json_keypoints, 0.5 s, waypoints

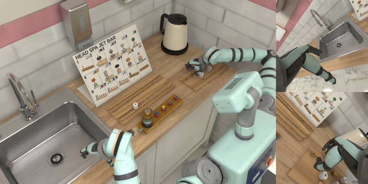R 524 -276 86, 2 1 -100, 100 -2 2, 17, tips 14 19 91, 14 60 91, 6 37 62. L 356 478 272, 0 1 -100, -91 -42 -1, 81, tips 13 10 103, 18 -89 104, 3 -90 105. Base. Camera -88 690 1118, 50 -46 -73, -68 -73 -1
{"right": {"points": [522.1, -277.7, 205.7, 506.2, -275.9, 85.4, 542.8, -276.5, 86.1], "thumb": [14.3, 19.1, 90.6], "index": [14.0, 59.7, 91.2], "middle": [5.6, 36.9, 62.2]}, "left": {"points": [355.2, 477.1, 392.4, 310.1, 456.7, 272.0, 401.4, 498.8, 272.7], "thumb": [12.7, 10.3, 103.3], "index": [17.8, -89.0, 104.3], "middle": [3.4, -89.5, 105.2]}, "base": [0.0, 0.0, 0.000]}

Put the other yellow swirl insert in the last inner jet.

{"right": {"points": [551.2, -428.9, 168.3, 534.4, -421.1, 48.4, 568.3, -435.5, 48.3], "thumb": [14.1, 19.4, 90.6], "index": [14.1, 59.7, 91.2], "middle": [5.6, 36.7, 61.7]}, "left": {"points": [355.4, 476.7, 392.5, 310.3, 456.4, 272.1, 401.6, 498.6, 272.8]}, "base": [0.1, 0.0, 0.000]}
